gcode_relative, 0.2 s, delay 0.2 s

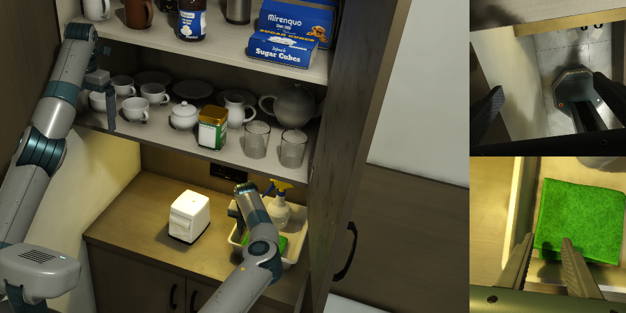R 868 -210 92, 29 0 -96, 0 -100 0, 39. L 623 239 584, 0 0 -100, 0 -100 0, 128. Camera -364 -516 1313, 78 24 -57, 34 -94 7

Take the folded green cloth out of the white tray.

T1 G91 G1 X0.0 Y0.1 Z0.0
